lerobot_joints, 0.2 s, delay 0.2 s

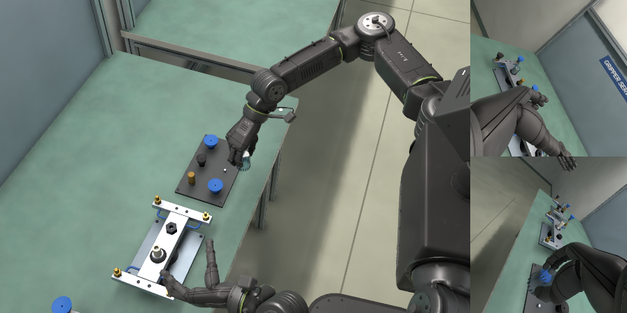R joints 84 66 -95 110 98 -46 -24, 482 -209 951, 0 -1 -100, 48 88 -1, 29, tips 13 17 105, 20 59 105, 5 60 105, -9 35 47, -18 35 43. L joints 20 55 -15 142 27 -63 149, 501 178 1135, 63 -77 -7, -69 -60 41, 81, tips 13 10 103, 18 -89 104, 3 -89 105, -11 -90 102, -24 -88 86. Torso joints 739. Base. Camera 333 535 1942, 14 -59 -79, -97 -24 1
{"right_j1.pos": 84.0, "right_j2.pos": 66.0, "right_j3.pos": -95.5, "right_j4.pos": 109.8, "right_j5.pos": 97.8, "right_j6.pos": -45.9, "right_j7.pos": -23.6, "right_grip.pos": 37, "right_thumb_x.pos": 13.4, "right_thumb_y.pos": 17.1, "right_thumb_z.pos": 104.7, "right_index_x.pos": 19.5, "right_index_y.pos": 58.6, "right_index_z.pos": 105.2, "right_middle_x.pos": 5.0, "right_middle_y.pos": 59.8, "right_middle_z.pos": 105.3, "right_ring_x.pos": -8.7, "right_ring_y.pos": 35.4, "right_ring_z.pos": 47.1, "right_little_x.pos": -18.4, "right_little_y.pos": 35.4, "right_little_z.pos": 42.8, "left_j1.pos": 20.1, "left_j2.pos": 54.9, "left_j3.pos": -15.3, "left_j4.pos": 141.8, "left_j5.pos": 27.3, "left_j6.pos": -63.0, "left_j7.pos": 148.9, "left_grip.pos": 100, "left_thumb_x.pos": 12.7, "left_thumb_y.pos": 10.3, "left_thumb_z.pos": 103.3, "left_index_x.pos": 17.7, "left_index_y.pos": -89.0, "left_index_z.pos": 104.3, "left_middle_x.pos": 3.4, "left_middle_y.pos": -89.5, "left_middle_z.pos": 105.3, "left_ring_x.pos": -10.6, "left_ring_y.pos": -90.1, "left_ring_z.pos": 102.1, "left_little_x.pos": -23.6, "left_little_y.pos": -87.9, "left_little_z.pos": 85.7, "t1.pos": 738.6, "forward.pos": 0.0, "left.pos": 0.0, "turn_left.pos": 0.0}

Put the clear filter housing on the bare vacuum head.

{"right_j1.pos": 84.9, "right_j2.pos": 43.3, "right_j3.pos": -90.3, "right_j4.pos": 94.5, "right_j5.pos": 113.3, "right_j6.pos": -60.0, "right_j7.pos": -49.8, "right_grip.pos": 18, "right_thumb_x.pos": 13.6, "right_thumb_y.pos": 29.8, "right_thumb_z.pos": 102.4, "right_index_x.pos": 19.0, "right_index_y.pos": 53.6, "right_index_z.pos": 104.2, "right_middle_x.pos": 4.9, "right_middle_y.pos": 52.7, "right_middle_z.pos": 103.3, "right_ring_x.pos": -8.9, "right_ring_y.pos": 35.1, "right_ring_z.pos": 47.3, "right_little_x.pos": -18.1, "right_little_y.pos": 35.4, "right_little_z.pos": 42.7, "left_j1.pos": 20.2, "left_j2.pos": 55.0, "left_j3.pos": -15.2, "left_j4.pos": 141.9, "left_j5.pos": 27.6, "left_j6.pos": -63.0, "left_j7.pos": 148.9, "left_grip.pos": 100, "left_thumb_x.pos": 12.6, "left_thumb_y.pos": 10.3, "left_thumb_z.pos": 103.3, "left_index_x.pos": 17.8, "left_index_y.pos": -89.0, "left_index_z.pos": 104.3, "left_middle_x.pos": 3.4, "left_middle_y.pos": -89.5, "left_middle_z.pos": 105.3, "left_ring_x.pos": -10.6, "left_ring_y.pos": -90.1, "left_ring_z.pos": 102.1, "left_little_x.pos": -23.6, "left_little_y.pos": -87.9, "left_little_z.pos": 85.7, "t1.pos": 737.6, "forward.pos": 0.0, "left.pos": 0.0, "turn_left.pos": 0.0}
